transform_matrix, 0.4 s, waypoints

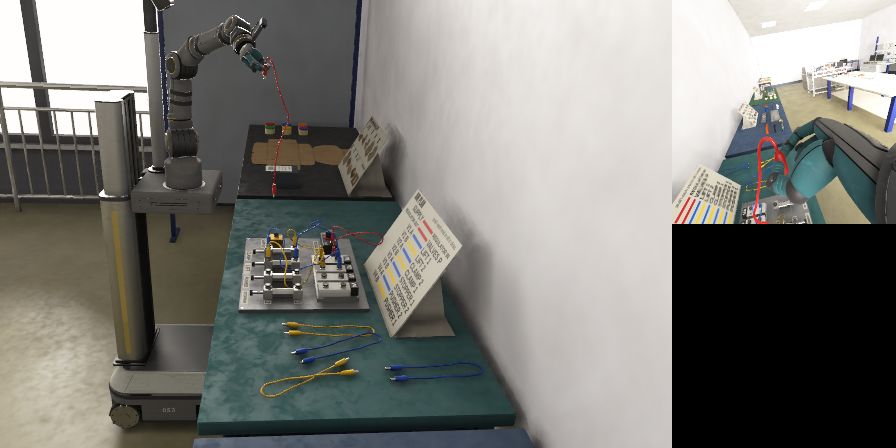R 371 -340 599, 73 -37 -58, -45 -89 1, 3, tips 16 28 90, 17 47 91, 6 38 53. Base. Camera 454 -1985 832, 8 92 -39, 100 -6 6
matrix: 0.520 -0.448 0.727 0.371 -0.256 -0.894 -0.368 -0.340 0.815 0.006 -0.580 0.599; gripper: 0.003; thumb: 0.016 0.028 0.090; index: 0.017 0.047 0.091; middle: 0.006 0.038 0.053
base: 0.000 0.000 0.000

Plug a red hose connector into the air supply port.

matrix: 0.520 -0.448 0.727 0.371 -0.257 -0.894 -0.368 -0.342 0.815 0.005 -0.580 0.599; gripper: 0.000; thumb: 0.017 0.034 0.087; index: 0.017 0.040 0.087; middle: 0.006 0.038 0.052
base: 0.000 0.018 -0.002
